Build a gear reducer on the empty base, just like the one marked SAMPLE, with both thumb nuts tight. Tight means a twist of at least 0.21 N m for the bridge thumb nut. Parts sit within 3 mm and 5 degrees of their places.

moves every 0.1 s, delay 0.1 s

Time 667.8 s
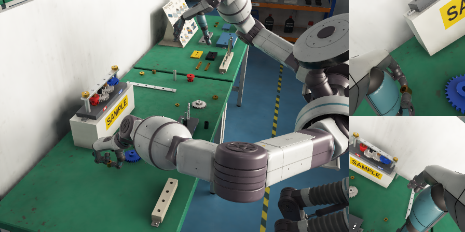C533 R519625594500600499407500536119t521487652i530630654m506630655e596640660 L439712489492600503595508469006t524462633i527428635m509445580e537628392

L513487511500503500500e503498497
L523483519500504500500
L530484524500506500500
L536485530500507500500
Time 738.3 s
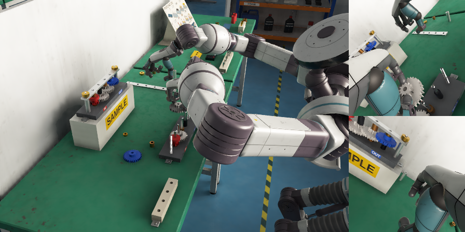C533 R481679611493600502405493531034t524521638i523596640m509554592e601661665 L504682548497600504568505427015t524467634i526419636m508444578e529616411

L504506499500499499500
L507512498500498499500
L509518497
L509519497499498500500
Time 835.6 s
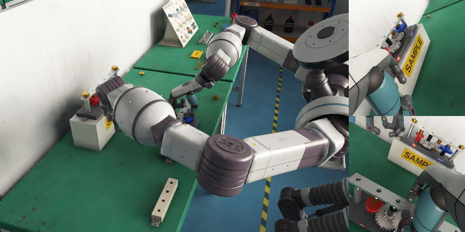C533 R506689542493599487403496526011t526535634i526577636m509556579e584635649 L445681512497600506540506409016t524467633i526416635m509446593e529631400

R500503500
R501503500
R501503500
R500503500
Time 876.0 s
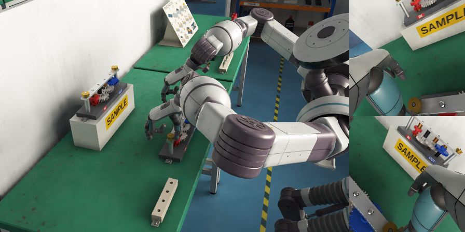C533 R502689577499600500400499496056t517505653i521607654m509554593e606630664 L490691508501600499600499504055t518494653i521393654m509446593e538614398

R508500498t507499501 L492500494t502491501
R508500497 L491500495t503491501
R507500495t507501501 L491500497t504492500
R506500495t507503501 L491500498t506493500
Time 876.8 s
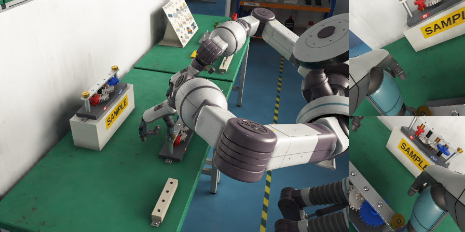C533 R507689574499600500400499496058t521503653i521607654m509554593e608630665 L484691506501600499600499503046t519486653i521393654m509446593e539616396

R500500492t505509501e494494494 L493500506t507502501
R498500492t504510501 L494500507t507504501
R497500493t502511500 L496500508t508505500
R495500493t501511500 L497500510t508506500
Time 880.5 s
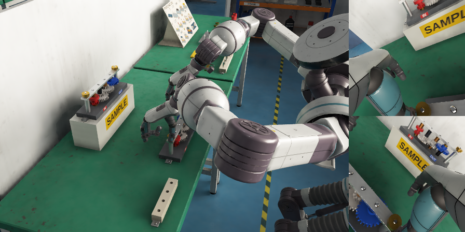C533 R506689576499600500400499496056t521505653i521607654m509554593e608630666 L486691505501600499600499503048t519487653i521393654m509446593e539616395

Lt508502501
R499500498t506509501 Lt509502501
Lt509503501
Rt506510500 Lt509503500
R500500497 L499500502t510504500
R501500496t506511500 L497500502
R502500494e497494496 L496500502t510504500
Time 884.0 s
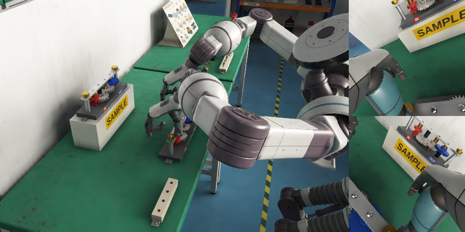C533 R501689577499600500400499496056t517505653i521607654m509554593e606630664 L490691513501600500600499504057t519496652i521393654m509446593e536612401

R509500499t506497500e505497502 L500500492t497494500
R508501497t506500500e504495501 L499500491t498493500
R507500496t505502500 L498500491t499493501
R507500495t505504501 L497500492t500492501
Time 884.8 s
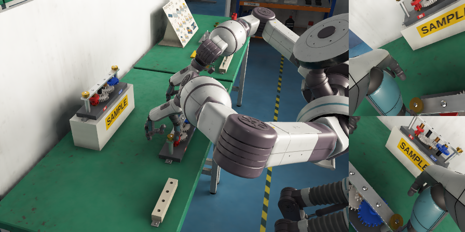C533 R507689575499600500400499496057t521503653i521607654m509554593e608629665 L489691508501600499600499504054t518493653i521393654m509446593e538614397

R500501490t504508501 L492500495t504492500
R498501491t504509500 L491500497t505492500
R496501492 L491500498
R494500493t503510500 L491501499t506495500
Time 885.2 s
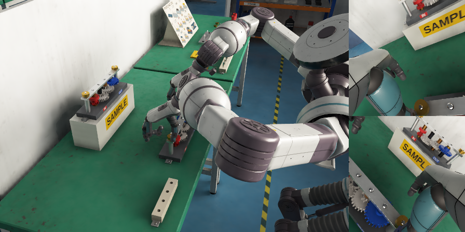C533 R508689571499600500400499496056t522504653i521607654m509554593e606629664 L487691506501600499600499503051t518490653i521393654m509446593e539615395

R493500493t501511500 L492501501
R492500495 L492501502t506498501e496504503
R491501497t498510500 L492500503t506499501e496502504
R490501498t496508500 L492500504t506500501
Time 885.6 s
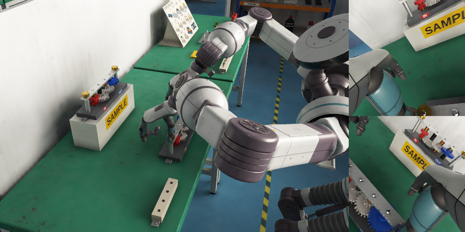C533 R506689568499600500400499496052t526509653i521607654m509554593e603628662 L484691505501600500600499503047t520487653i521393654m509446593e539616396

R490500499t495506500 L493500506t506501500
R491500501t495503500 L495500507t505503500
R491500503t495499500 L496500508t505504500
R492501504t495498500 L497500509t505505500
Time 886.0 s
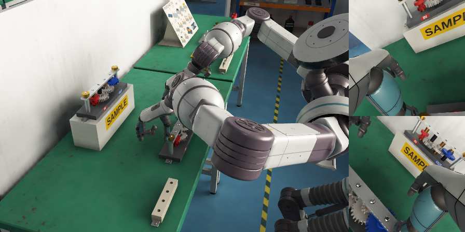C533 R502689567499600500400499497045t525516653i521607654m509554593e600628660 L481691507501600499600499503047t521486653i521393654m509446593e537615398

R493500506t496496500e500500500 L499500509t505506500
R493500508t495496500e502498501 L500500509t504507500
R495500509t495495499 L502500509t503508500
R497500509t495494499 L503500509t502509500
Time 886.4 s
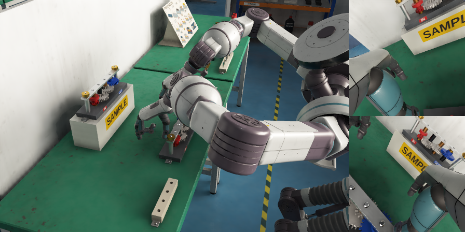C533 R499689569499600500400499497047t524514654i521607654m509554593e600628660 L480691510501600499600499503047t523486654i521393654m509446593e536614401

R499500510 L504500508t501509499
R500500510t497493500 L505500507t500510499
R502500510t498493500 L507500506t500511499
R504500509t498492500 L508500505t499511499
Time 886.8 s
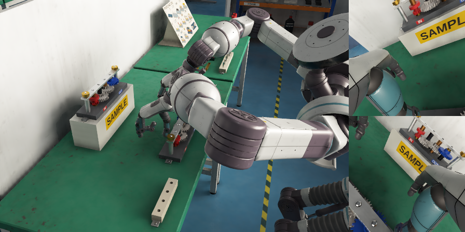C533 R498689572499600500400499497048t522512653i521607654m509554593e601629661 L481691513501600500600499504048t525487653i521393654m509446593e534613403

R507500509 L509500504t498512499
R509500507t498491499 L509500503t496510499
R509500505t500490499 L509500501
R510500503 L509500499t496504500
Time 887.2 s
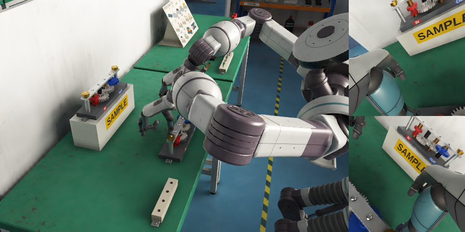C533 R499689576499600500400499497050t519511653i521607654m509554593e604630663 L484691515501600500600499504056t526496653i521393654m509446593e534612405

R510501501t503492500 L508500498t497500500
R510501500 L507500498t497498500
R509500498t505496500 L507500497t498496500
R509500497t505498500e504496501 L506500496t498495501
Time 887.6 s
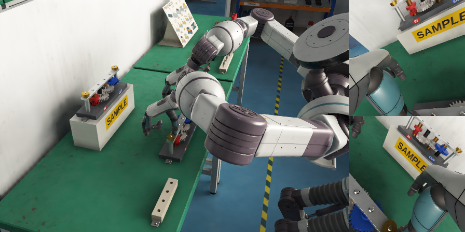C533 R503689577499600500400499496056t518504653i521607654m509554593e607630665 L487691515501600500600499504059t523499653i521393654m509446593e535611404

R508500495t505501500 L505500495t498495501
R507500494t504503501 L504500494t498495501
R506500493t504505501 L504500493t497495500
R504500492t503506501 L503500493
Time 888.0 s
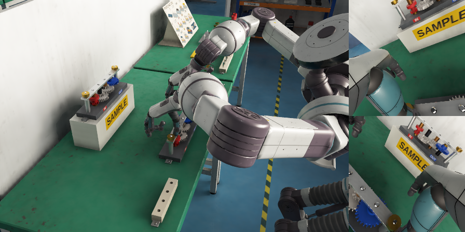C533 R506689576499600500400499496058t522502653i521607654m509554593e608629665 L489691513501600500600499504055t524494654i521393654m509446593e536612402

R503500491t502506500 L501500492t496495500
R501500492t502506500 L500500493t495495500
Rt503507500
Rt503507501 Lt495494499
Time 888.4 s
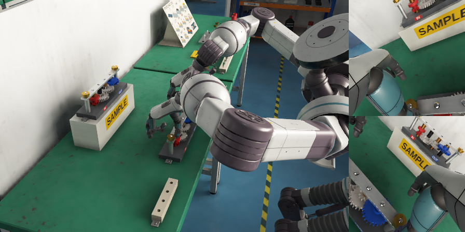C533 R508689573499600500400499496056t521505653i521607654m509554593e607629665 L490691511501600500600499504054t524494654i521393654m509446593e537612400

Rt503508501 Lt495494499
Rt503509501
R500500499t501504500i500497500 L499500499t497497500i500505497
R507501500500500501500t500501500i500494495 L506501498500500501500t499498501i501508492e500504498
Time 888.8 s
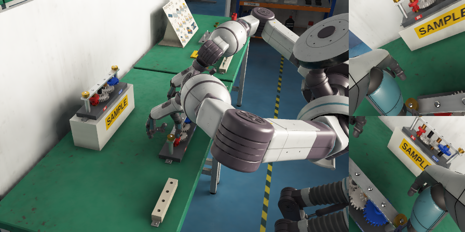C533 R508689573499600500400499496055t522506653i521607654m509554593e607629665 L491691511501600500600499504054t522493653i522393654m509446593e537612400

R514503501500500503500i501491489 L514503498500500503500t499499500i502510486
R518505502t500499500i502490484 L518506498i503510484
R516506502i503491486 L517506499i502509489
R510507503i502491492 L511508500t501495500i500501501
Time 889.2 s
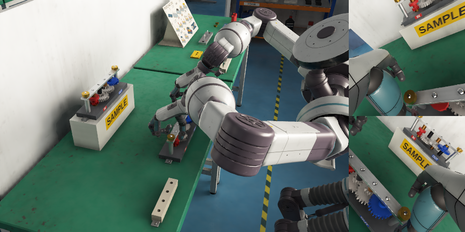C533 R513691573496600500400496496048t522506653i523595641m509554593e610630667 L496693510498600500600502504046t521492653i524407638m509446593e538613398

R505509501t500506500i500500502m500500499e503502502 L505509500t501483499i500506499m500500497
R501507500t500502500i500501499m499500500e501501501 L501507500t500494497i500502499m499500500
R500504500t500505500i501499498m500500501e500500500 L500504500t501495490i501501496m500500501
R500501500t500504498i501498497m500500501e500499500 L500501500t502497484i500500499
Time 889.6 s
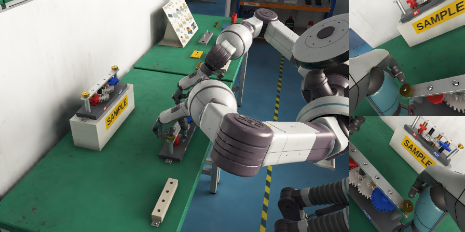C533 R515694573497600500400497496044t522509653i524591637m508554593e612632668 L498696510498600500600502504033t522482651i525412636m508446592e537614399

Rt500508491i500497499 Lt502492484
Rt502511483i500498500 Lt501491489
Rt502511482 Lt500495501i501507498m500500498
Rt501511488 Lt500503501i500501500m500500499
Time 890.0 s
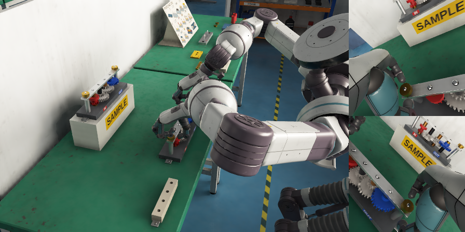C533 R515694573497600500400497496030t523520641i525588635m508554593e612631668 L498696510498600500600502504024t524473634i525412635m509446593e537614399

Rt500501502i501496499m500500499 Lt500501499i500499500
Rt500497502i500499500 Lt500499496m500500501
Rt501500498i500501500 L500499500
Li500501500
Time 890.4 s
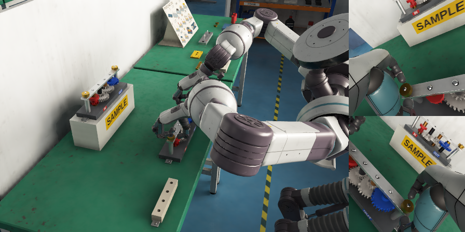C533 R515694573497600500400497496026t524524637i525586635m508555593e612631668 L498696510498600500600502504024t524473634i525413635m509446593e537614399

Rt500504497 Lt500498500i500500501
Li500499500
Rt500504499i500496499m500500499 Li500499500
Rt500501500i500499500m500500501
Rt500504500i500497500m500500501 Lt500497500i500504500
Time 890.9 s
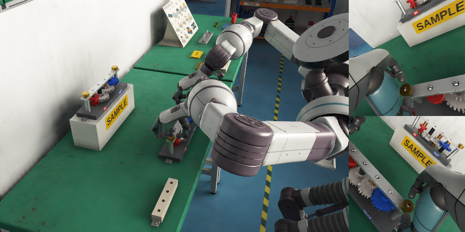C533 R515694573497600500400497496021t524529633i525586635m508555592e612631668 L498695510498600500600502504022t524471633i525412635m509446593e537614399

Rt500506501i501495501m500500501 Lt500494500i501508500
Rt500510500i501491500 Lt500491500i501511500
Rt500510500i501489500 Lt500490500i501511500
Rt500498500i500498500 Lt500497500i500501500
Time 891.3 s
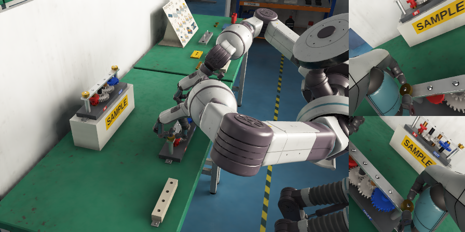C533 R515694573497600500400497496012t524535634i526580635m508554593e612631668 L498695510498600500600502504013t524465634i526419636m509446593e537614399

R500501500t501502497i501495497m500500498 Lt501499497i501506496m500500498
Rt501509494i502489493m500499496 Lt502492495i503513493m500501496
Rt502516493i503484492 Lt502487493i503518491
Rm500500496 Li503516492m500500496
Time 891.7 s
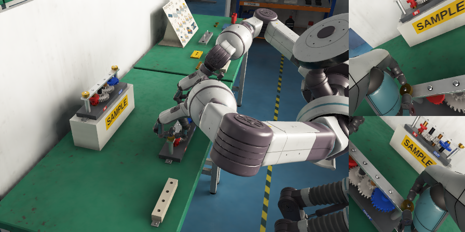C533 R515694573497600500400497496011t524535632i526579634m508554590e612631668 L498696510498600500600502504012t524465632i526421635m509446590e537614399

Rt501517494i503483493m500500496 L501500500t501483493i503518492m500500496
R501500500500501500500m500500496 L501500500500501500500m500500496
R501500500500502500500m500500496 L501500500500502500500m500500496
R501500500500507500500t502516493m500500496 L501500500500507500500t502484493m500500496
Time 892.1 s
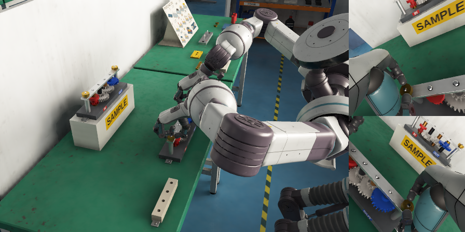C533 R515694573497600500400497497010t524536633i526579635m508554586e612631668 L498695510498600500600502503011t524465633i526421635m509446585e537614399

R501501500500515500500 L501500500500515500500
R501501499500521500500i503482491m500500496 L500501499500522500500m500500496
R501501499500524500500e481488486 L500501499500525500500
R501501499500525500500 L500501500500525500500
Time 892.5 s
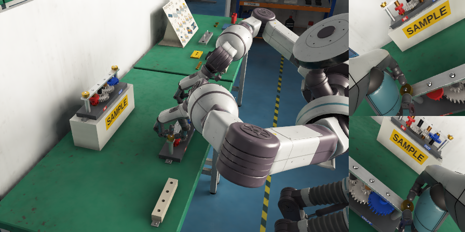C533 R515694573496600500402496518010t524536633i526579635m509554581e609630666 L497695510498600500598502482011t525465633i526421635m509446581e540617393

R501501499501525500500m500502498 L500501500501525500500m500498498
R501501499501525499500 L501501500501525500500
R501501499501525499500e475490480 L501501500501525500500e511519480
R501501499501519499500 L501501500501520500500
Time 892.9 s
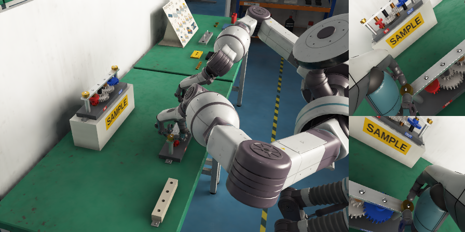C533 R516694573497600501414497550011t524536633i526579635m509556579e600626660 L497695510498600500587502450012t525465633i526421635m509444578e545623385

R500500499501510500500 L501501500501511500500
hold
hold
R500501499500507499500 L501501500500507500500
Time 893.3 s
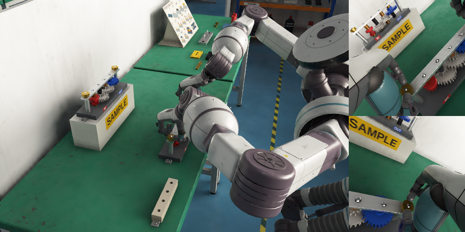C533 R516694573497600502421496561011t524536633i526579635m509556578e596624656 L497695510498600501579502439012t526465633i526421635m509444578e547627381

R500501499500513499500 L501501500500514500500
R500501499500517500500 L501501500500518500500
R500500499500517500500e485496486 L501501500500518499500
R500500499500516500500 L501501500500516499500
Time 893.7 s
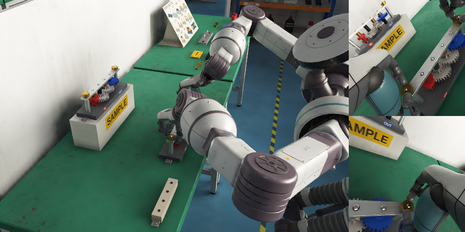C533 R516694573497600502433497574011t524535633i526579635m509556578e592624653 L497695510498600501567502426012t527464633i526421635m509444578e548628380

R500500499501513499500 L502501500501514500500
R500501499501508500500 L502501500501509500500
Lt498484494
R500500499500501500500
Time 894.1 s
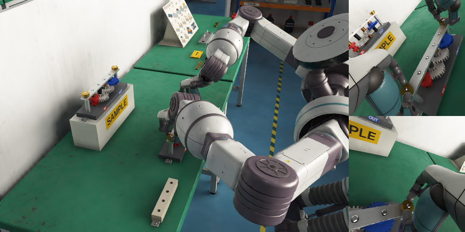C533 R516694573498600502445497583011t524535633i526579635m509556578e588623648 L497695510499600502555503417011t527464633i526421636m509444578e548629379

hold
hold
R500501499500506500500e495496493 L501501500500507500500
R500501499500513500500e492486486 L501501500500514500500
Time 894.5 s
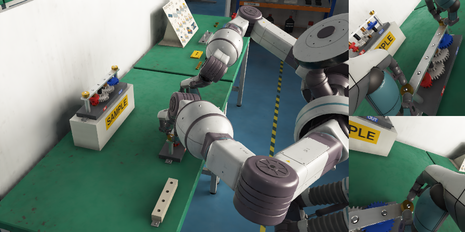C533 R516694573498600502446497584011t524536633i526579635m509556578e587623648 L497695510499600502555502416011t526464633i526421636m509444578e548629379

R500501498500517499500e490480481 L501501500500518500500
R500501498500517499500 L501501500500518500500
R500501499500516500500e489494485 L501502500500517500500t498485493i504519490
R500501499500514500500e492490486 L501502500500515500500
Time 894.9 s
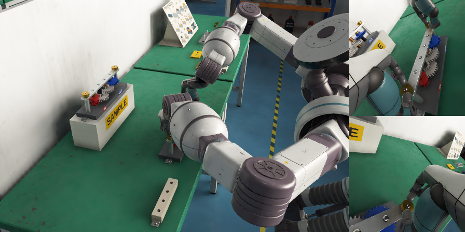C533 R516694573499600502466497594011t524536633i526579635m509556578e584618642 L497695511499600503535503406011t527464633i526421636m509444578e547631379

hold
R500501499500503499500 L501502500500504500500
hold
hold
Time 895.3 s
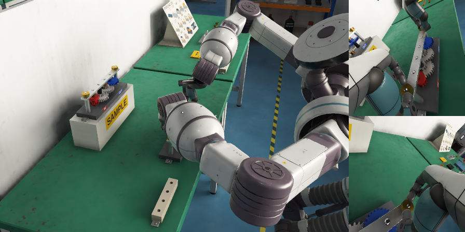C533 R517694573499600503475497597011t524536633i526579635m509556578e582615639 L497695511500600503526503403011t527464633i526421636m509444578e546632380

R499500499500500500500t502512495i503486493
Rt501504499i501495498
R499499499t500499500i500501500
R499499499500498500500
R500499500500491500500t500499500
R500499500500481500500t500499500i500500499e513498512 Lt496485493
